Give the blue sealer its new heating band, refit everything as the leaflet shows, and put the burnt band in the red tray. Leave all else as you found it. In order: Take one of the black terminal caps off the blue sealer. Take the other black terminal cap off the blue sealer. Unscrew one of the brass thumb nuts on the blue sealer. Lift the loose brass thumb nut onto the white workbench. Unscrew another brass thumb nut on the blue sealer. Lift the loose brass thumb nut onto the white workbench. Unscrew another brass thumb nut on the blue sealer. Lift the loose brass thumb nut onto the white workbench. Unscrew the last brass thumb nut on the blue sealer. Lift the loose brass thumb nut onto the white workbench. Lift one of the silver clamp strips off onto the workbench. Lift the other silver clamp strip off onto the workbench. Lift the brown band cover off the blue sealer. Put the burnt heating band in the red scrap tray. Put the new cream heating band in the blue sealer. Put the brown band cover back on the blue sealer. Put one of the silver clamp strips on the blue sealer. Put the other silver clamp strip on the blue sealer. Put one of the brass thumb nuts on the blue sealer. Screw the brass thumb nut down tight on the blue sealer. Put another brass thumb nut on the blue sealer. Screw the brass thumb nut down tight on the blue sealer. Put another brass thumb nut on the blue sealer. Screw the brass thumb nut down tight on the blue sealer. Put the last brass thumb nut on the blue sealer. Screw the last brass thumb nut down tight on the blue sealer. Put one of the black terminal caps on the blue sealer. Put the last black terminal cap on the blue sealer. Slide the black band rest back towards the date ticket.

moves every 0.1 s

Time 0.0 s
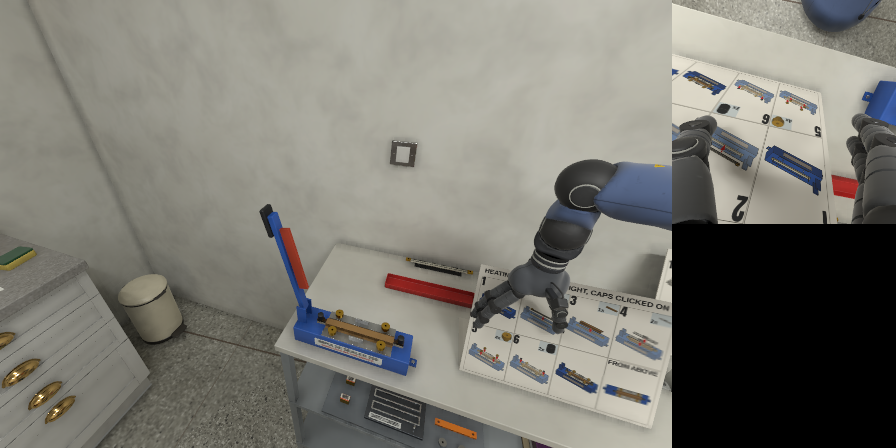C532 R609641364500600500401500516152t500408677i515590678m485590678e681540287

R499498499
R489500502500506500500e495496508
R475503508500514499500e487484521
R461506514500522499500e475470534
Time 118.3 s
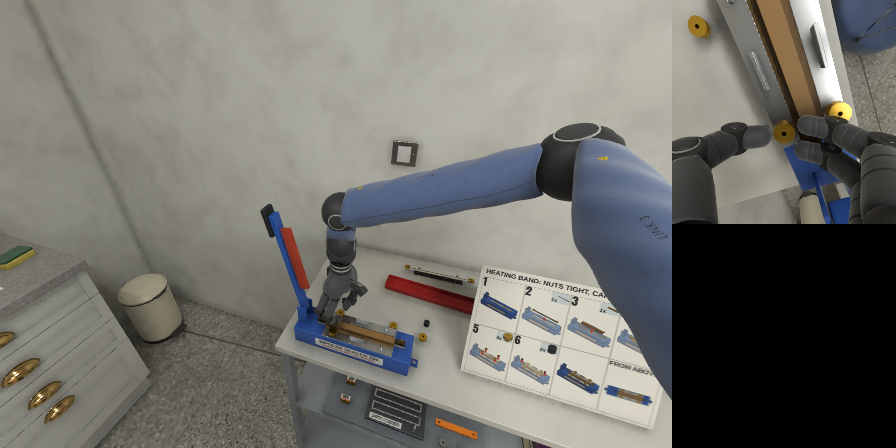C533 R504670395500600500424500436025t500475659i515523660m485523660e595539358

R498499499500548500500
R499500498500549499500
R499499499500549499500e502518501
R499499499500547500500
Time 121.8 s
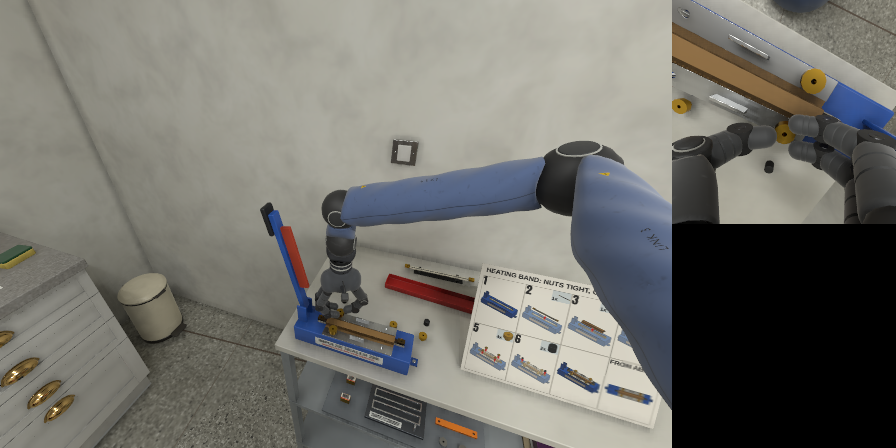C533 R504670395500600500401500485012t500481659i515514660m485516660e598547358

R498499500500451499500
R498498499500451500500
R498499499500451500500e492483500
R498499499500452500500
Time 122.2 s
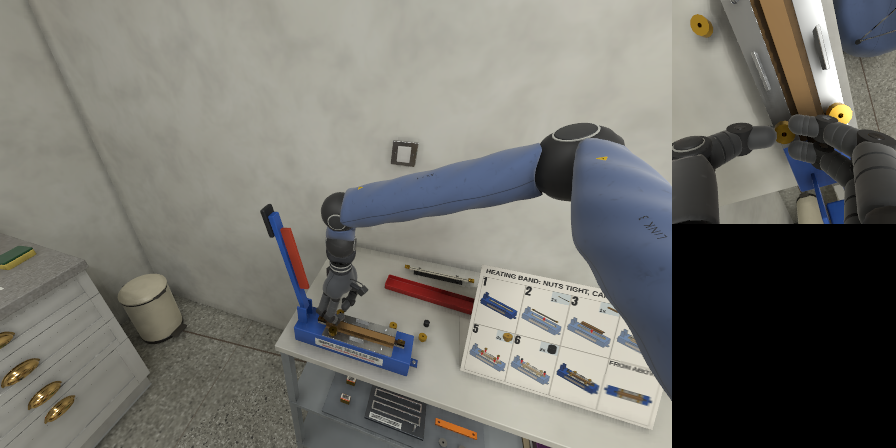C533 R504671395500600500438500421012t500481658i515514660m485516660e594539358

R498498499500452500500
R498498499500451500500e489484500
R498498499500451499500
R498498499500452499500
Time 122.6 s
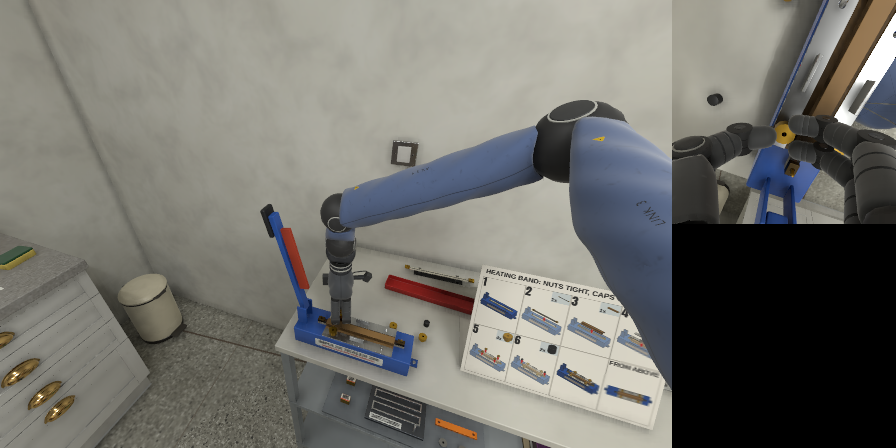C533 R504671395500600500509500400012t500481658i515514660m485516660e590531357

R498498499500452500500e488482499
R498498499500452500500
R498498499500452500500
R498498499500452500500e485483498
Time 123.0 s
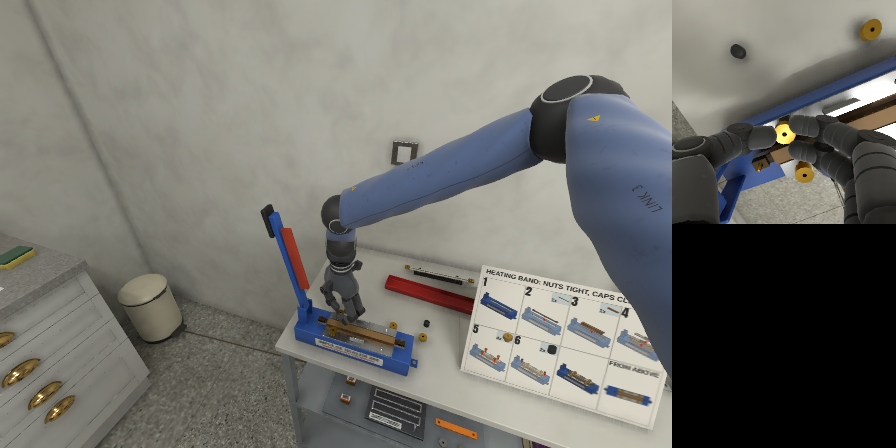C533 R504671395500600500574500433012t500481658i515514660m485516660e586523357

R498498498500451499500
R499498498500451499500
R499498499500451500500
R499498499500450500500e481482497
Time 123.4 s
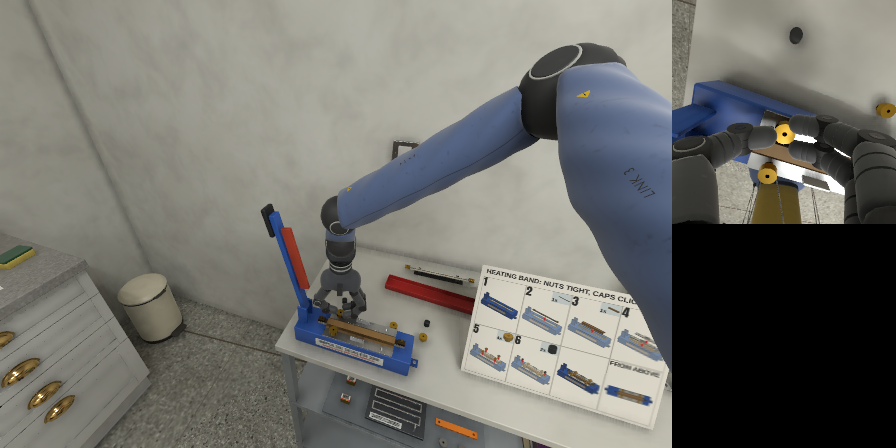C533 R504670395500600500600500503012t500481658i515514660m485516660e579514355

R499498499500449500500
R499498499500449500500
R500498499500449500500
R500498500500451499500e476483495
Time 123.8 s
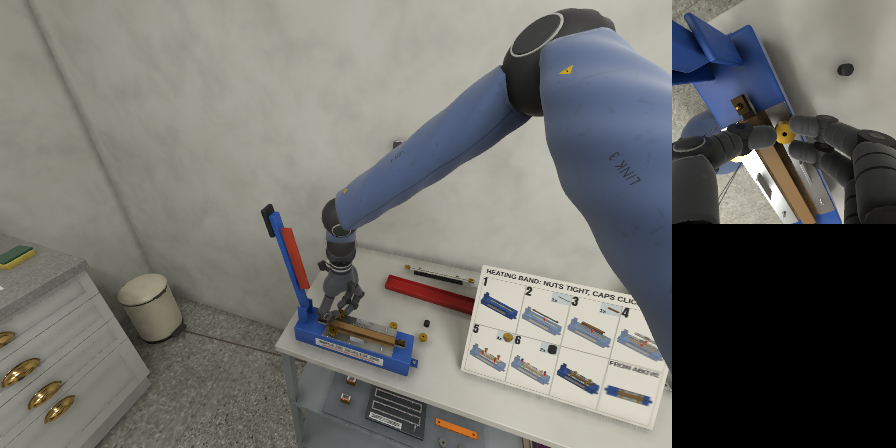C533 R504671395500600500568501573012t500481658i515514660m485516660e570505353

R500498500501469499500
hold
R500498500500499500500
hold
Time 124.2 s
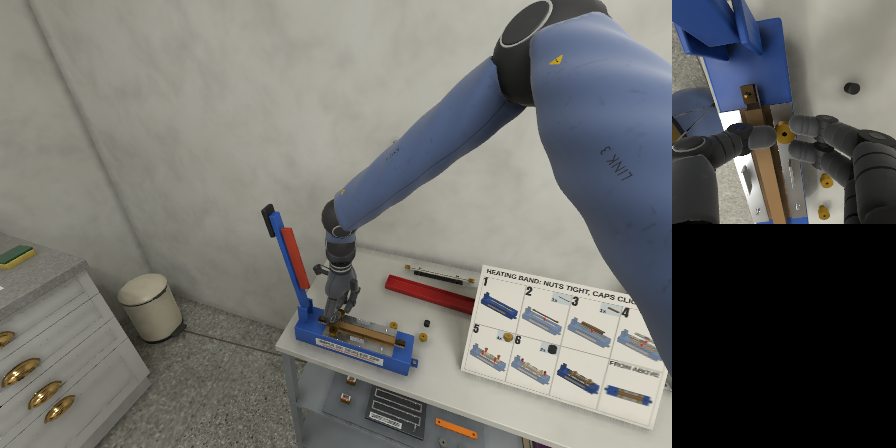C533 R504670395500600500553500585012t500481658i515514660m485516660e565502352

Rt500506497i500496498m500495497
R500498500500501500500t500502499i500498499m500498499
R500498500500503500500t500499500i500501500m500501500e510510504
R499498500500508500500t500498500i500502500m500502500e519518506
R499499500500515500500t500496500i500504500m500504500e526525507
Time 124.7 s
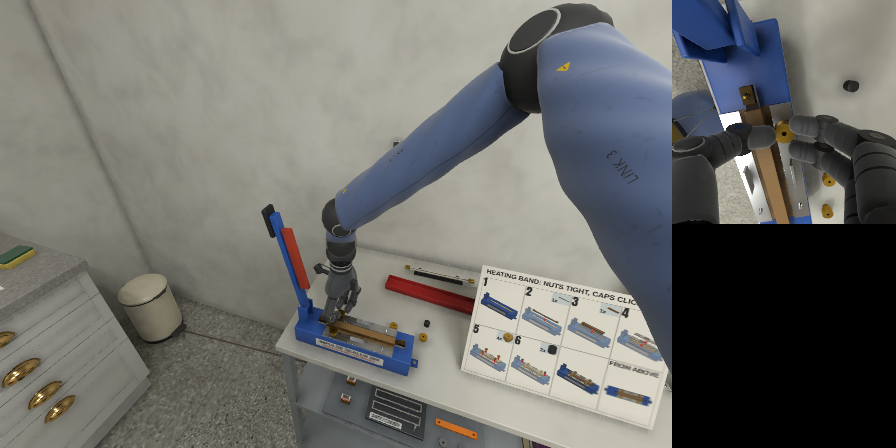C533 R504670395500600500558500581013t500480659i515515660m485516660e570505353

R499500499501528500500t500495500i500505500m500505500e528530508
R499499499501540500500i500507500m500506500
R499499499500546500500t500498500m500504500
R498499498500548500500
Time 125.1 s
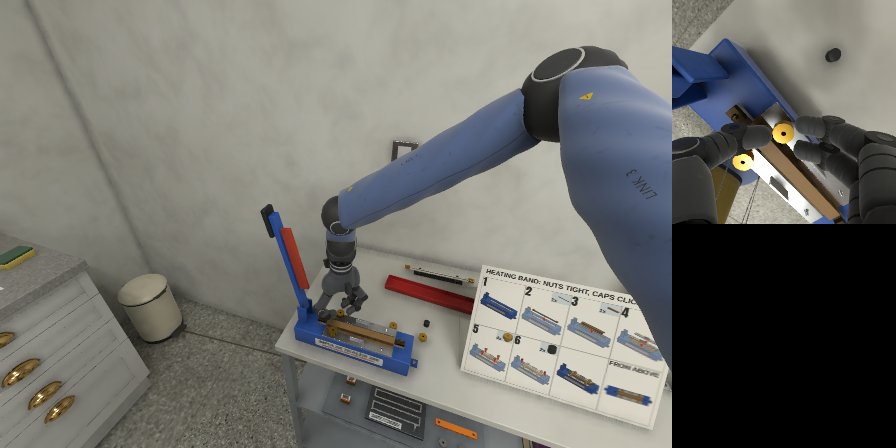C533 R504670395499600500592500538024t500475659i515521660m485522660e581516356

R499500499500549500500
R499500499500549500500
R499500499500549499500e511520503
R499499499500548499500
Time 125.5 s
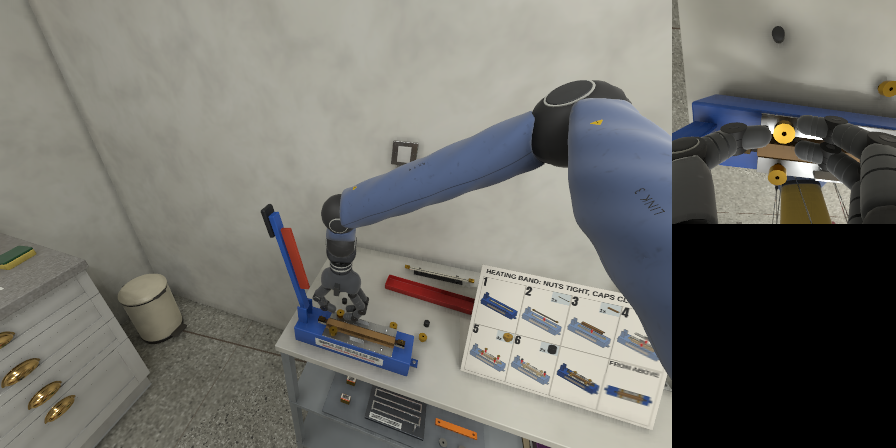C533 R504671395500600500593500464025t500475659i515523660m485523660e587525357

R499498499500548500500
R499499499500549500500e510521502
R499499499500549500500
R499500499500548500500
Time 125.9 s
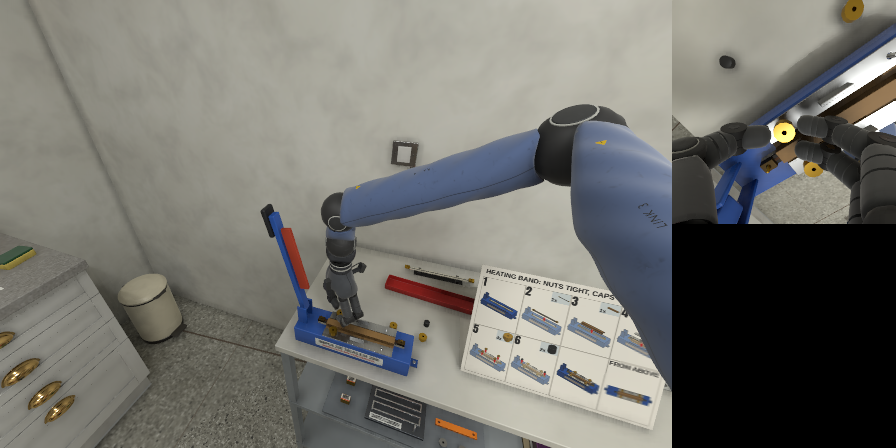C533 R504670395500600500543500410025t500475659i515523660m485523660e592534358

R499499499501544499500e504512501
R498499499500542499500e500506501
R498499499500543500500
R499499499500546500500e505517501
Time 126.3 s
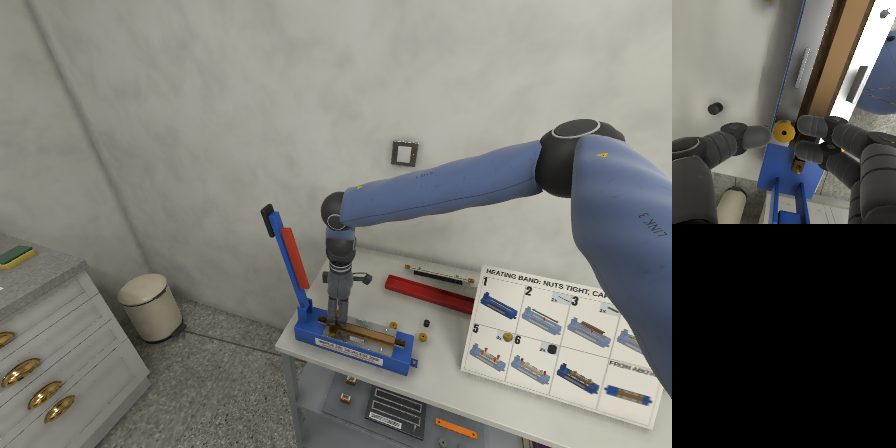C533 R504670395500600500476500403025t500475659i515523660m485523660e595539358

R499499499500549500500
R499499499500549500500
R499500499500548500500e506517500
R499499499500548500500
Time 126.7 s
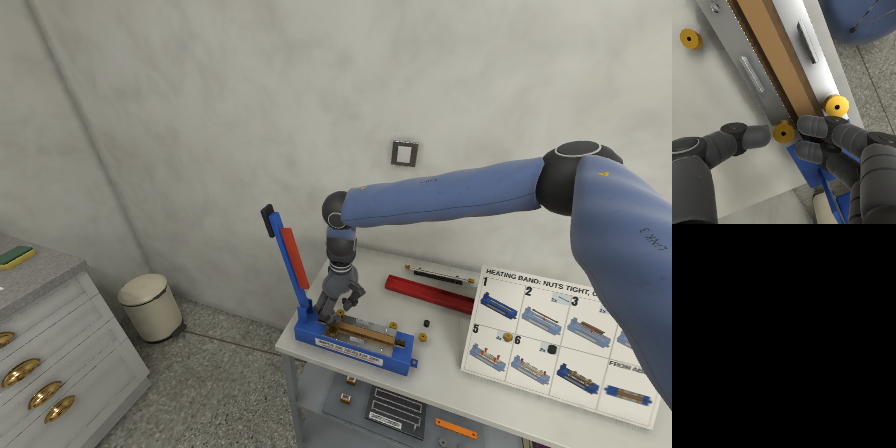C533 R504670395499600500416499445025t500475659i515523660m485523660e598547358

R498499499500547499500
R498500499500534499500
R499499499500514500500
R500499499500503500500
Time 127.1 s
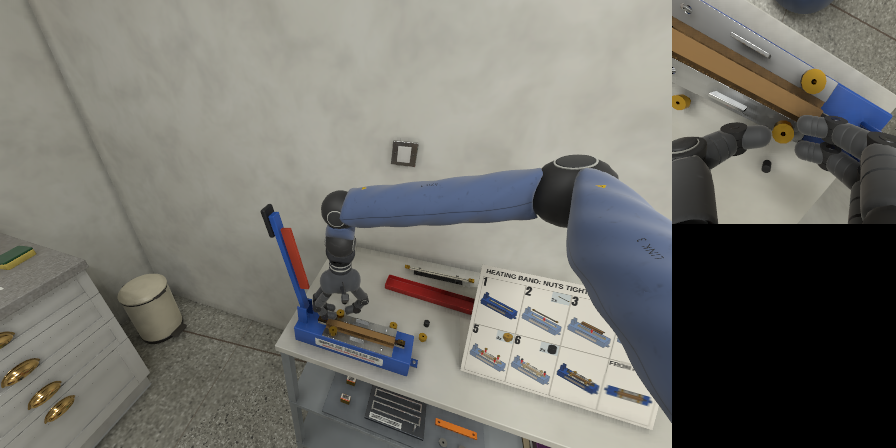C533 R504670395500600500400500491025t500475659i515523660m485523660e599552358

hold
Rt500503500i500499500m500499500
Rt500507500i500495500m500495500
hold
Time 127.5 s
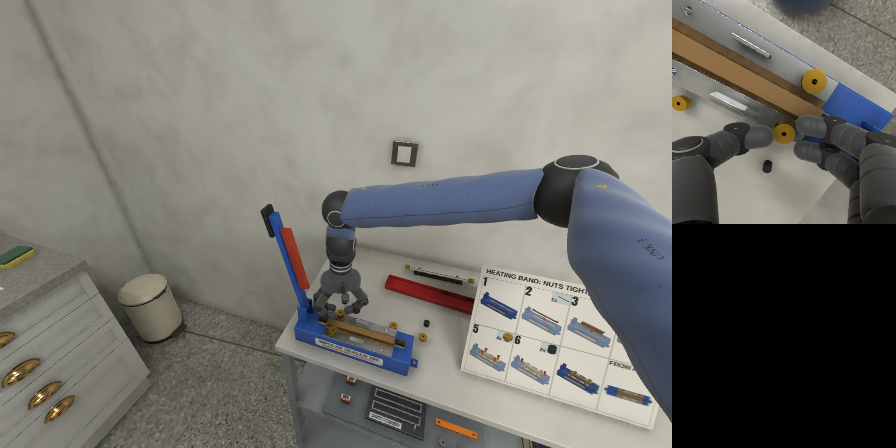C533 R504670395500600500400500492019t500479659i515520660m485521660e599552358

Ri500495500m500495500
Rt500498500i500495500m500495500
R498499499i500495500m500495500
Ri500495500m500495500
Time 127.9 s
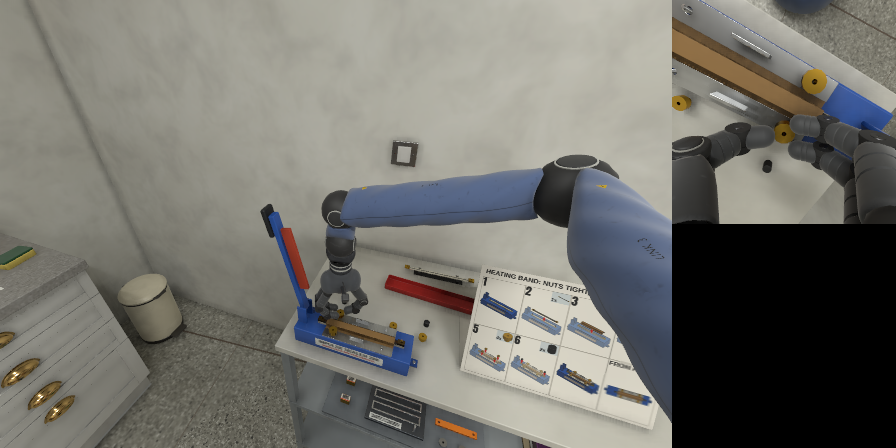C533 R504670395500600500400500492014t500478659i515515660m485515661e599552358

Ri500495500m500495500
Ri500495500m500500499
Rt500503499i500499499m500498499
Rt500506497i500497497m500496497
Rt500509496i500495496m500494497
Rt500507497i500495497
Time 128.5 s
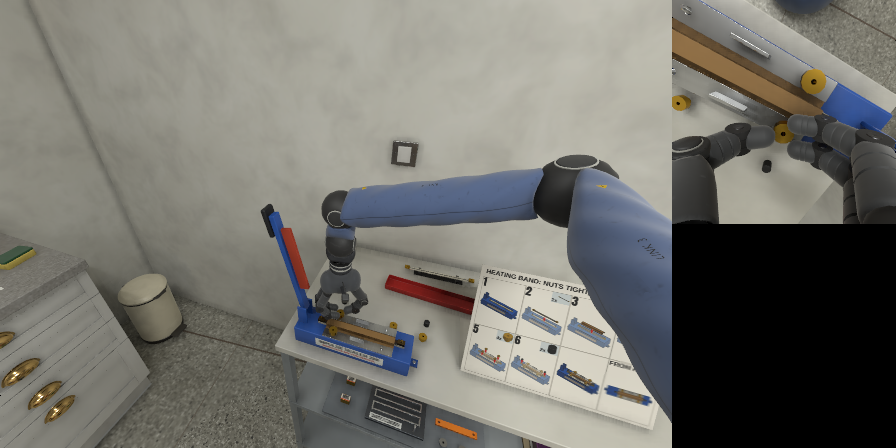C533 R504670395500600500400500492012t500479659i515513660m485515661e599552358

R499499499500487500500
R499499499500467500500t500507496m500493496e497489500
R499499499500456500500
R499499499500453500500
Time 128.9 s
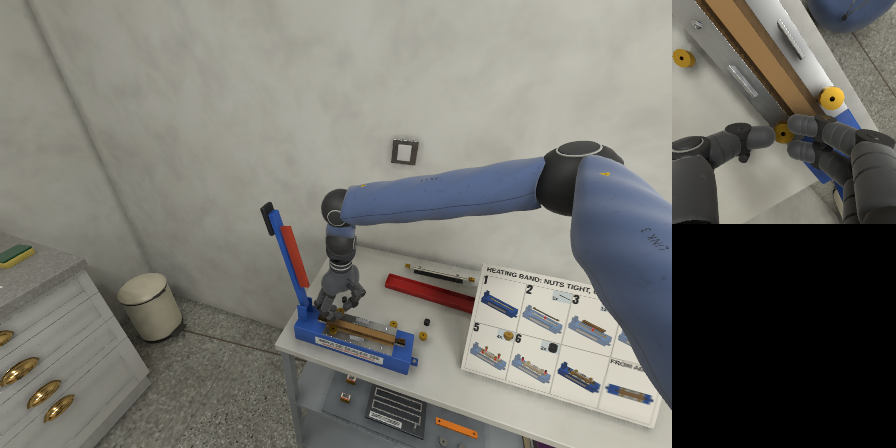C533 R504669395500600500417500444012t500479659i515513660m485515660e598546358

R499499500500452500500e493484501
R499499500500452500500
R499499500501452500500
R499499500501452500500e491484500
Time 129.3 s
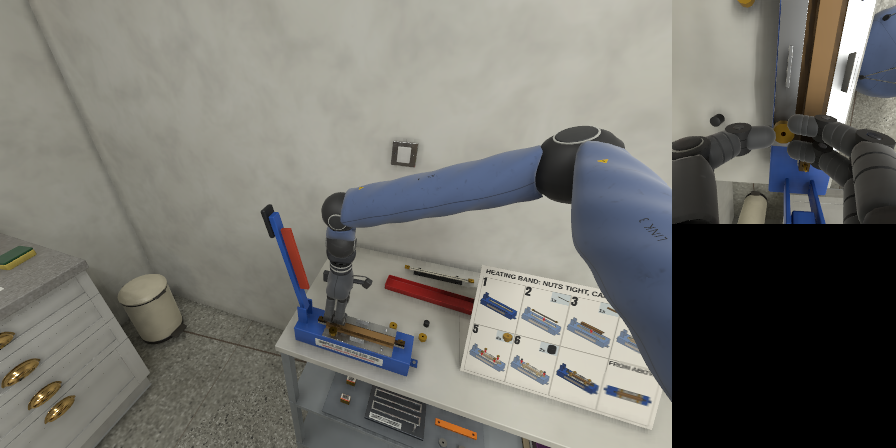C533 R504670395500600500477500403012t500479658i515513660m485515660e595540358

R499499500500453499500
R498499500500453499500
R498499500500452500500
R498499499500452500500e490482499
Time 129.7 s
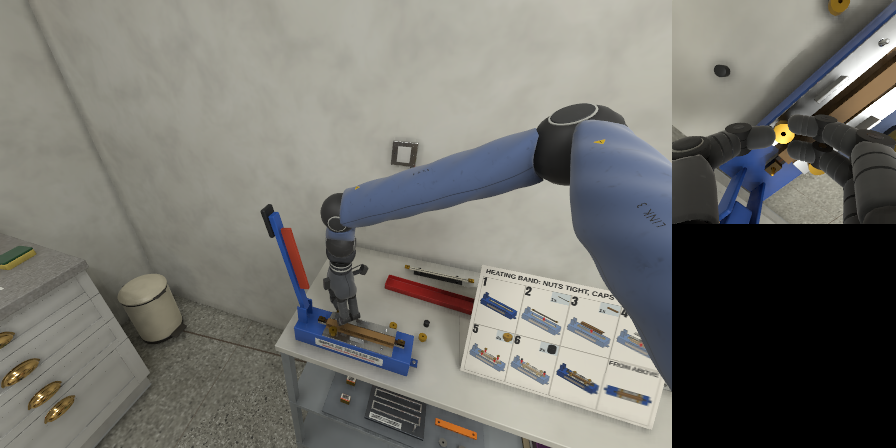C533 R504670395500600500549500413012t500479658i515513660m485515660e591532358

R498499499500451500500
R498499499500450500500
R498499499500451500500e487481498
R498499499500450500500
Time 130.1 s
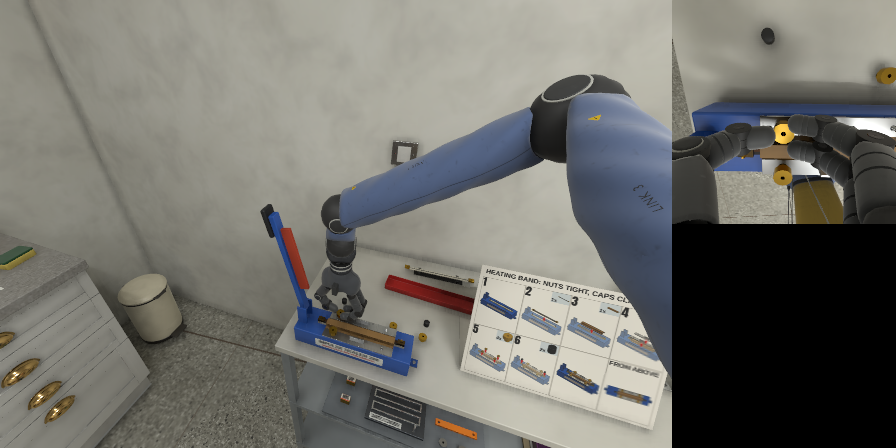C533 R504670395500600500596500471012t500479658i515513660m485515660e586523357

R498499499500450499500
R498499499500450499500
R499499499500450500500
R499499499500451500500e482483497
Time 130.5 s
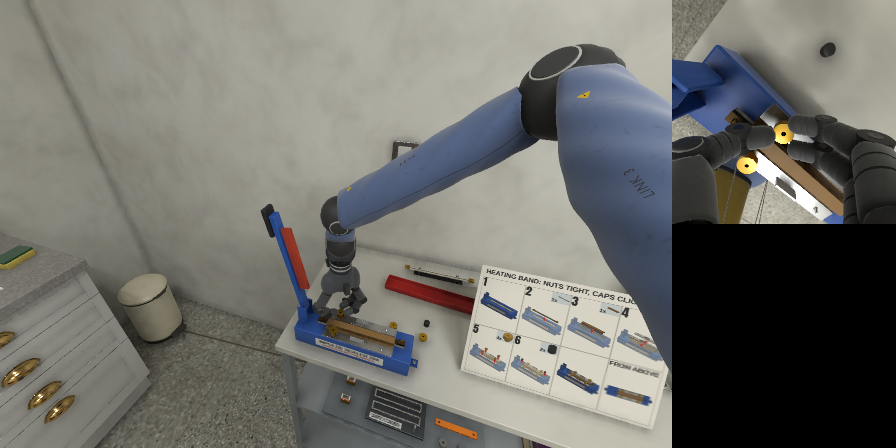C533 R504670395500600500589500546012t500480658i515513660m485515660e579514355

R499498499500451500500
R499498499500455500500
R499497499500474500500
R499495499
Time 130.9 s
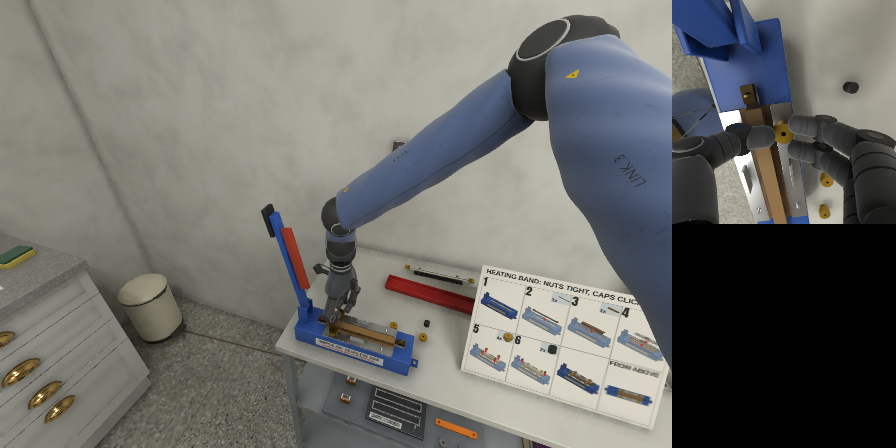C533 R504670395500600500554500584012t500480658i515513660m485515660e572507354

R499494500
R499492500500500500500
R499491499
R499492499
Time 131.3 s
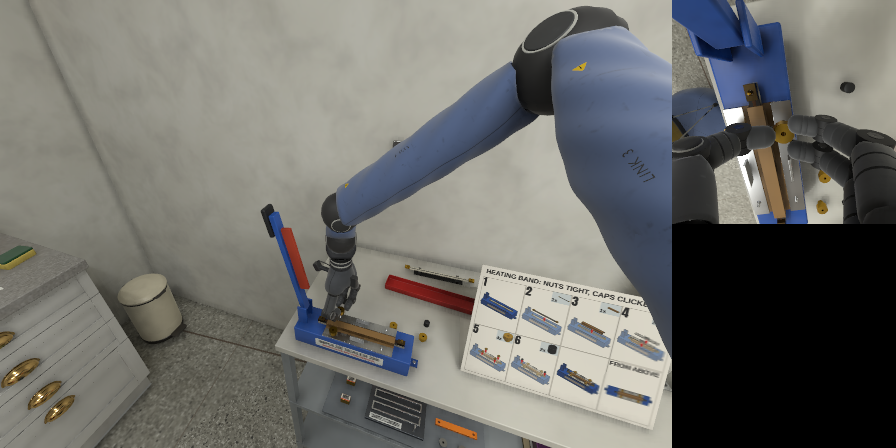C533 R504667395500600500553500585012t500479658i515513660m485515660e572505353

R499495499
hold
hold
hold
R499497499500503500500
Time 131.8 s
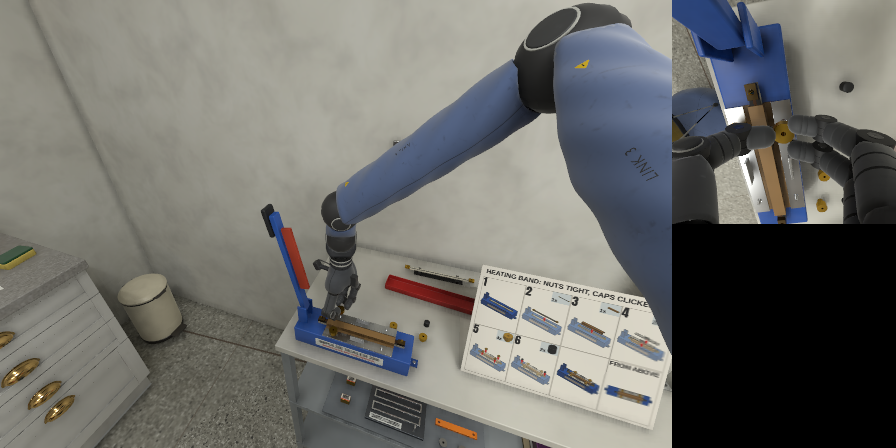C533 R504666395500600500554500584012t500479658i515513660m485515660e573504353

R502490499500515500500e519512502
R507482500500529500500e531514501
R517482502500541500500
R526485503500549500500
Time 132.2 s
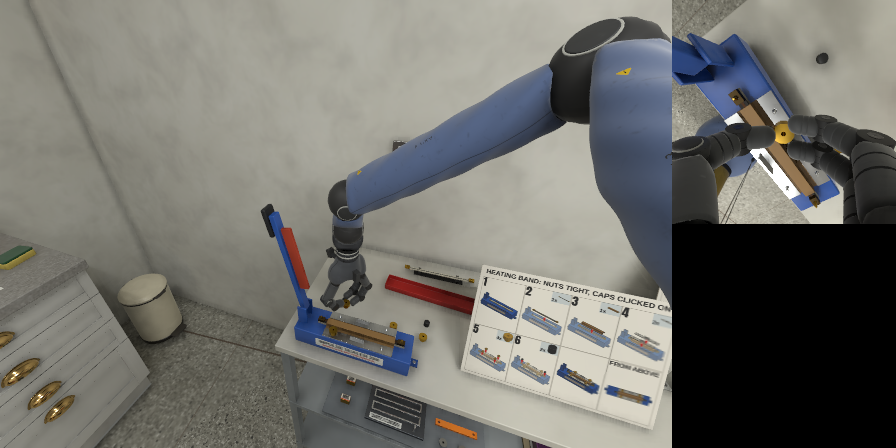C533 R510660396500600500588500547012t500479658i515513660m485515660e584508352

R533491503500553500500
R536495505500553500500
R534498506500553500500e535517495
R528499506500552499500
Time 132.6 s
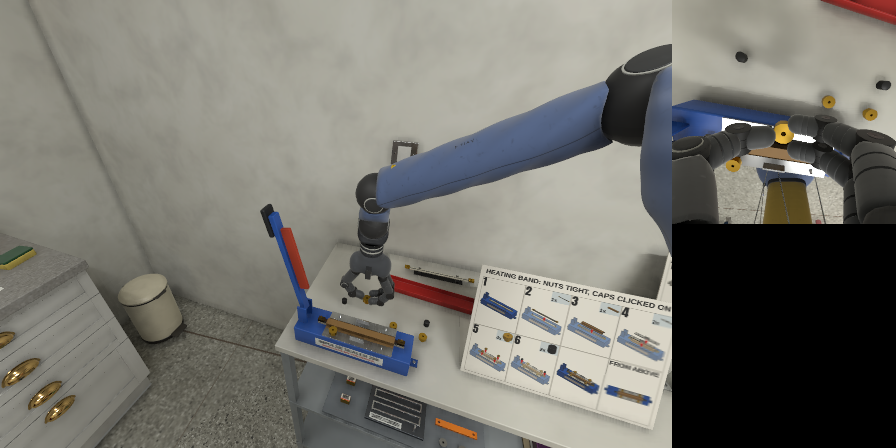C533 R525658398499600500595501468012t500479658i515513660m485515660e603514349

R516498508500551499500t500507497m500492496
R507499508500551500500
R495499509500549500500e502520505
R486500510500548499500e491519509
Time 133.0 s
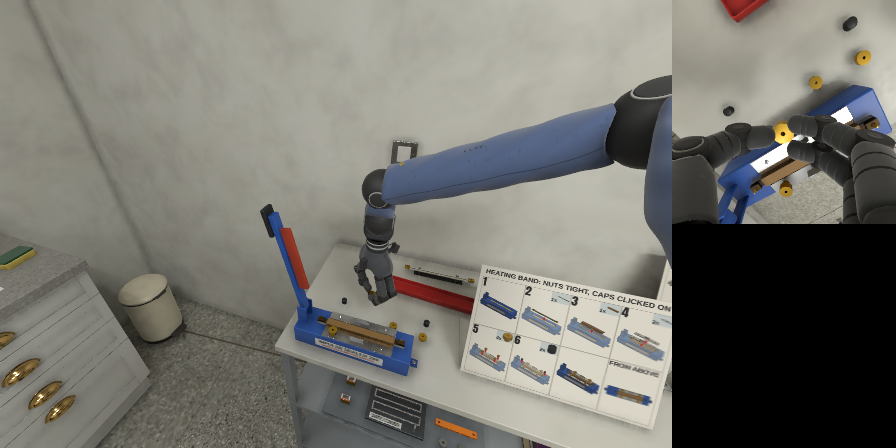C533 R526658403499600500545500411012t500479659i515513660m485514660e609523349

R478499510500546499500e485520511
R473499510500543500500e481517511
R470499510501542500500e475511511
R470502509501544499500e474516512
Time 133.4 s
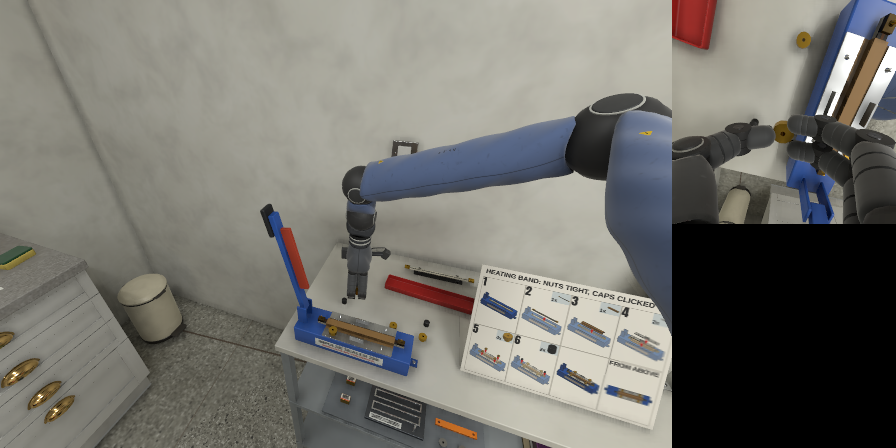C533 R515658408500600500478500402012t500479659i515513660m485514660e601529354

R469505509501546500500e476524512
R474512508501547500500e480530511
R479517506500548500500e485533509
R485523504501549500500e490537507
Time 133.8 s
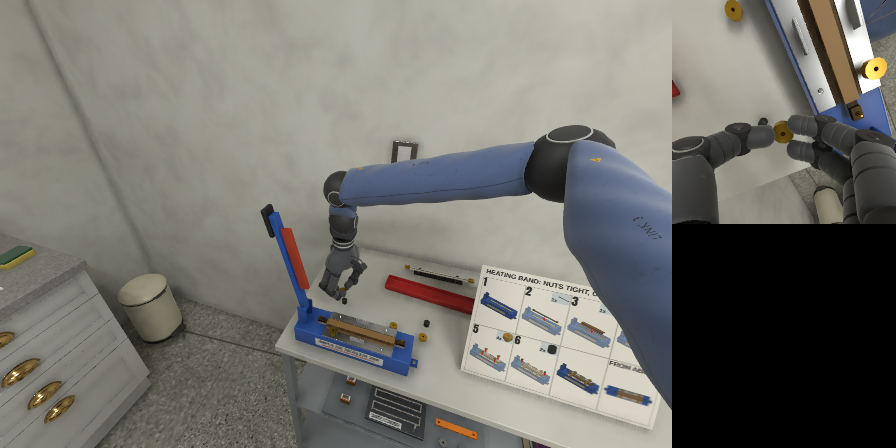C533 R505665411500600500418500443012t500479659i515513660m485514660e592540358

R490530502501550500500e495540505
R495535500501550500500e498543504
R498538499501550500500e499545502
R499535499501541500500e497534501
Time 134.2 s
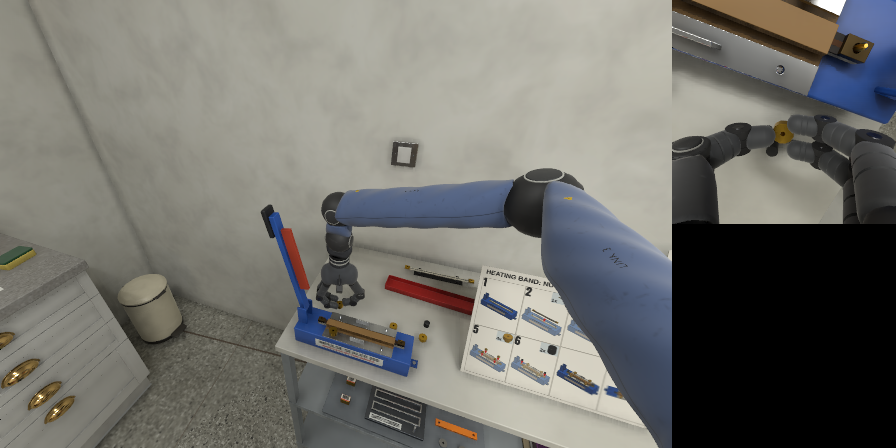C533 R503681412500600500401500515012t500479659i515513660m485514660e591558360

R499527499501528500500e495516501
R499513499501515500500e495501501
R499505498e497501501
hold
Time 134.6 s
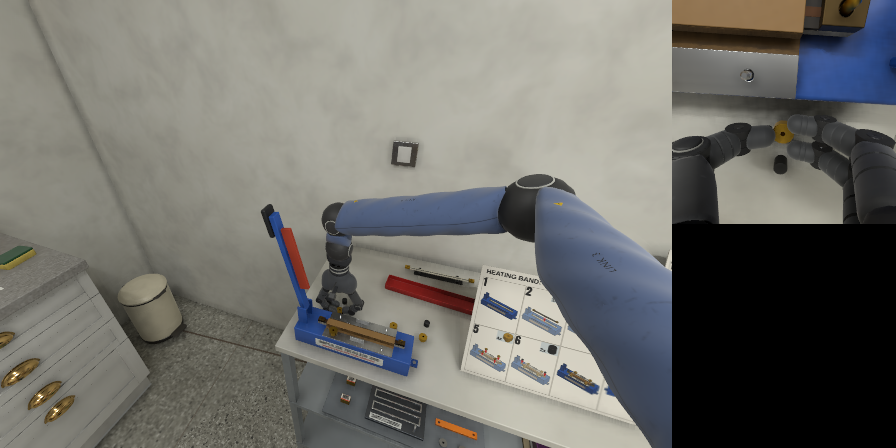C533 R503687412500600500406500534012t500479659i515513660m485514660e589561360

hold
hold
hold
R499500499500500500500t500505497i500497499m500495497
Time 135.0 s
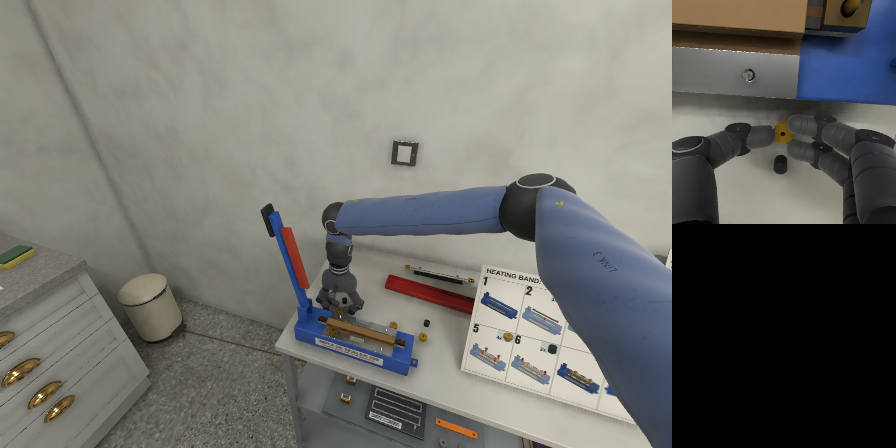C533 R503687412500600500406500534012t500479659i515513660m485514660e589561360

Rt500502499i500499499m500498499
R499499499t500499500i500501500m500501500
Rt500497500i500503500m500502500
Rt500496500i500504500m500504500
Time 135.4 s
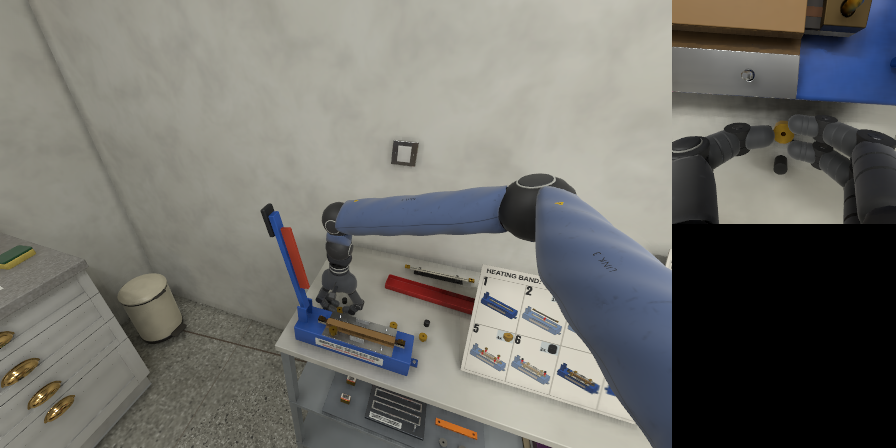C533 R503687412500600500406500534015t500477659i515514660m485515660e589561360

Rt500495500i500506500m500506500
Rt500496500i500510500m500509500
Rt500498500i500508500m500507500
hold
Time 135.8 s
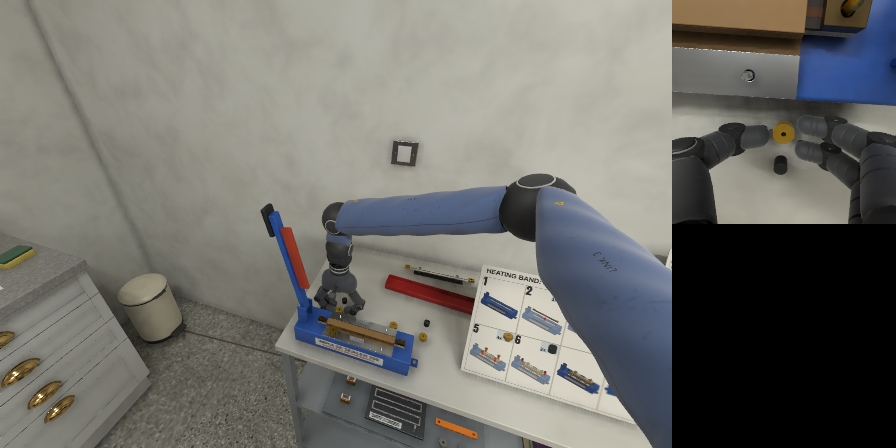C533 R503687412500600500406500534028t500473659i515523660m485524660e589561360

hold
Rt500501500
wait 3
R499496499500501500500
R499486499500503500500
